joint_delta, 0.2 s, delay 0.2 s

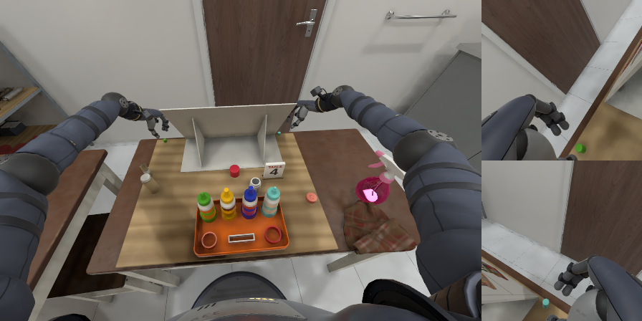R joints 75 37 -81 42 119 -50 -13, 725 -279 97, -10 47 -88, 98 20 0, 34, tips 15 23 124, 24 71 125, 6 71 126, -10 40 66, -22 39 60. L joints 75 33 -78 44 91 -48 -20, 741 289 72, 0 0 -100, -90 44 0, 34, tips 15 -22 125, 23 -71 125, 6 -71 125, -10 -40 66, -22 -39 60. Torso joints 627. Base. Camera 126 -7 584, 63 -6 -77, -9 -100 0

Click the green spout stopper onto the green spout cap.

R500499500498500499499500t500500500i500500500r500501500l500500500 L483490506482502513484501t500500500i500500500m500500500r500500500l501500500
